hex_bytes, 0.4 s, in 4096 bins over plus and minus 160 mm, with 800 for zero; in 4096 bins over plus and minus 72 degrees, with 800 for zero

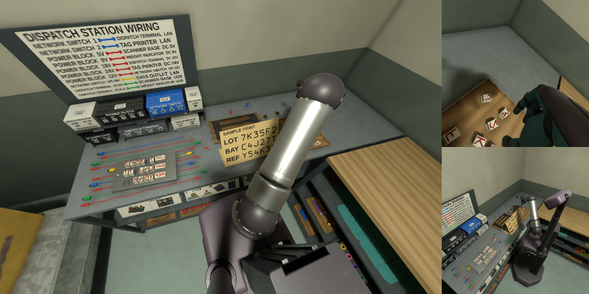R 505 600 649, -2 100 4, 89 0 45, 24, tips 15 20 124, 15 74 125, 6 43 74, -10 40 66, -21 39 59. Base. Camera 773, 0 82 57, 100 0 0

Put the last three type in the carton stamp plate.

74FB10C187ED8089A1BEE800800800800800800800800800800800800800800800800800800
